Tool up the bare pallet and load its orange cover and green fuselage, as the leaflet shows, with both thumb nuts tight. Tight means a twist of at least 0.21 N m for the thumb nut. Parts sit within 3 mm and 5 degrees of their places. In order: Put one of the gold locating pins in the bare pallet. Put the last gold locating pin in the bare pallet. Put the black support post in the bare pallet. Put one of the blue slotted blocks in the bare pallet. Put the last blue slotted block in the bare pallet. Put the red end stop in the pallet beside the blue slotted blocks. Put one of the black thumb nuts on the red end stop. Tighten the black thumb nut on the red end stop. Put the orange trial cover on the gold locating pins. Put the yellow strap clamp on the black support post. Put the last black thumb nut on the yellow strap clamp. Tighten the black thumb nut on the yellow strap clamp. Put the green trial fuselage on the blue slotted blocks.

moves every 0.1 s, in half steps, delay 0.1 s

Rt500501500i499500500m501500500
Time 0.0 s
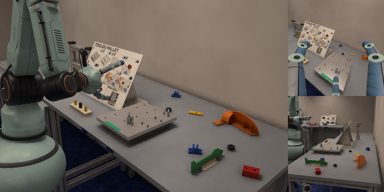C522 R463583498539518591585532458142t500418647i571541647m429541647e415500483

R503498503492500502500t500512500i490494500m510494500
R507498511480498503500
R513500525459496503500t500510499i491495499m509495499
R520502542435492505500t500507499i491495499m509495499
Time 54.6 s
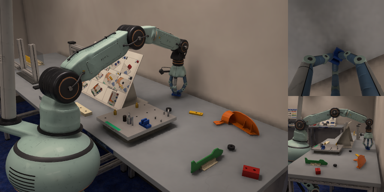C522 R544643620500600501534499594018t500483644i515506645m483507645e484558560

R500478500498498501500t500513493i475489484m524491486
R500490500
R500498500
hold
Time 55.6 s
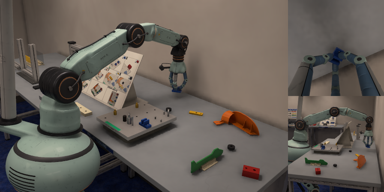C522 R544637618502600502534497594018t500484644i515507645m483507645e482550557

R478458433521510480500m526491485
R470454411523512477500
R464460396521514478500
R461468386520516480500
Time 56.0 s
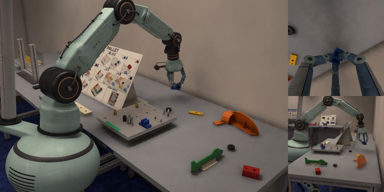C522 R539628603519597517540477589018t500484644i515507645m483508645e468521541

R461474384515516486500
R462478382508518492500t500513494i473489482m527491484
R462482384503518497500
R462488384499516504500
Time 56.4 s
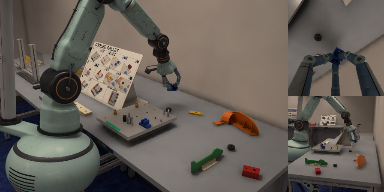C522 R530622575532592524549463579018t500484644i515507645m483508645e454507526

R462492384494516510500
R465496385490518515500t500512494i474490483m526492485
R467502387487518520500
R467512387483518529500t500511495i475491484m525493486
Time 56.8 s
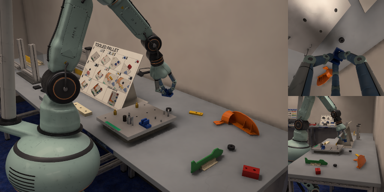C522 R522621552527595517560469574018t500484644i515507645m484508645e446502517

R468520390482516534500
R476530409486514531500
R481538430488510526500t500510495i475491485m524493487
R489534458493506519500
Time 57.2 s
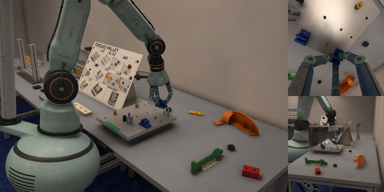C522 R515626531508600506572490569018t500484644i515507645m484508645e451503515

R495524481t500508496i476492486m523494488
R498514492497502503500
Ri476493486m522494488
hold
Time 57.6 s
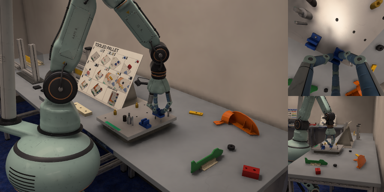C522 R514630526502600503574497567018t500484644i515507646m484508645e454504516

hold
hold
R500502500
R501504498502500501500
R501506498t500507496m523494487
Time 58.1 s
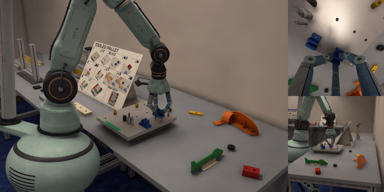C522 R514631526502600503574497567018t500484644i515507646m483508645e455505516

R501508496502502501500
R499510498
R500512500t500508496i474491483m525493486
R500512500t500509496i473490482m526493485
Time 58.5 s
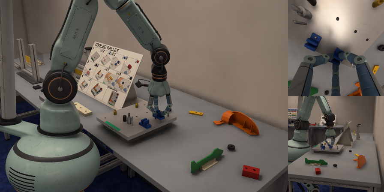C522 R514633526501600504574497567018t500484644i515507646m483508645e457505516

R500514500i472490482
R502514499t500510495i471490481m527492484
R502512499i472491482
R500508500t500510496i473491483
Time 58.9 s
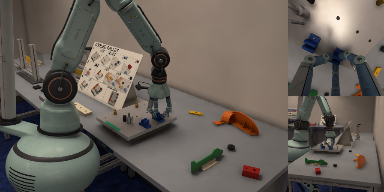C522 R514636526501600504574497567018t500484644i515507645m484508645e459506516

hold
Rm526493485
hold
Rt500508496m525494486
Ri474492484m525494487
hold
Rt500507497i474492485m524495488
Rt500505497i481493489m519496491
Rt500502499i493498497m507499497
Rt500499500i501501500m499500500
Rt500497500i502502500m497502500
Rt500495500i504503500m496503500
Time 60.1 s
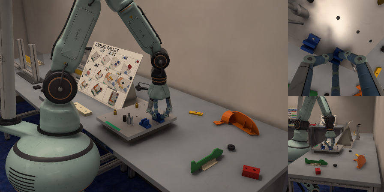C522 R514636526501600504574496567021t500482644i517507645m482508645e459506516

Rt500484501i514510501m487509501
Rt500485502i517513501
R500502500i512509501m492506501
Ri504503500
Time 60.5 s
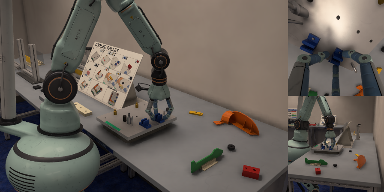C522 R514636526501600504574497567051t500467646i530517646m471516646e459506516

Ri499500501
hold
Ri499499500
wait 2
R500492500
R502482499499498498500
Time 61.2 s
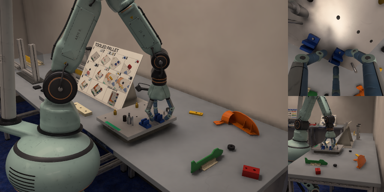C522 R514636526501600504574497567054t500465646i531517646m470517646e459506516

R508464498500490494500
R515448494501478487500
R528444488498456478500
R540450485496438468500
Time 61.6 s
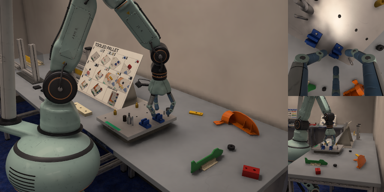C522 R517627525507600505565491576054t500465646i531517646m470517646e450503514

R545474484493434465500
R543498484491438465500
R532514487491454473500
R519518493493474483500
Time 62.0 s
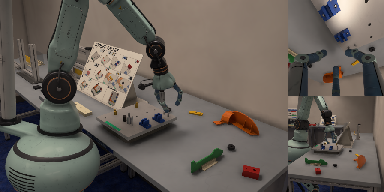C522 R527623521529595508521486597054t500465646i531517646m470517646e448502512

R510512497495488491500
hold
hold
hold
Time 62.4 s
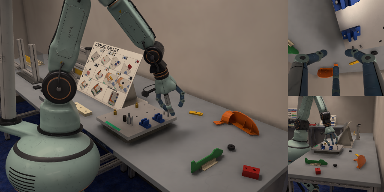C522 R528625520533594507512488599054t500465646i531517646m470517646e449502513

hold
B499499500
B497496500
B494491500
B490486500
